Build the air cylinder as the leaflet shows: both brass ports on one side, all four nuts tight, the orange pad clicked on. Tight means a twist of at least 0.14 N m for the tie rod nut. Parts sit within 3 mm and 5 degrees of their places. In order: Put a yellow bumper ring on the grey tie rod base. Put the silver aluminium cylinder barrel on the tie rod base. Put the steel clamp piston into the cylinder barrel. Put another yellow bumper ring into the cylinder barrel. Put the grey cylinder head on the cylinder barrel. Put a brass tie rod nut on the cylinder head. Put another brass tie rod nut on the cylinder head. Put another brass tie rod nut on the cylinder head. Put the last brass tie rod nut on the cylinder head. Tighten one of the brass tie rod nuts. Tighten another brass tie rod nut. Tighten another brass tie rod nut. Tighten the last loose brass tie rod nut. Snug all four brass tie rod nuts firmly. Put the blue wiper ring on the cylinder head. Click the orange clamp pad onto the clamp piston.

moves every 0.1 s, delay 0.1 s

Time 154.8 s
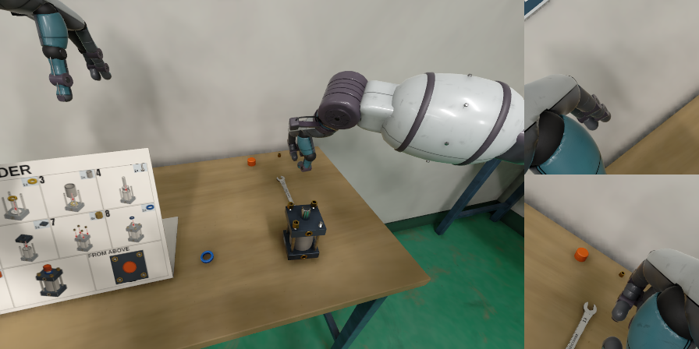C538 R530594383499600499476501597010t524537633i526580635m509554593e639544303 L413533370500600500508500400119t521514652i530370654m506370654e368566290

R495511540501520499500e470504524
R495511540501520499500e468504524
R494511540501520499500e467504523
R494510541502519499500e464505523
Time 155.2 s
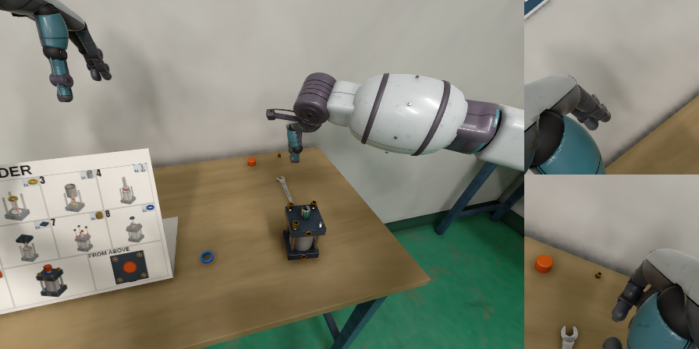C538 R528599402499600499508502600010t524537633i526580635m509554593e627545313 L413533370500600500508500400119t521514652i530370654m506370654e368566290

R495510541502519499500e463504522
R495511540501520499500e461505521
R495510540501520499500e459504520
R494510541501520499500e454505520
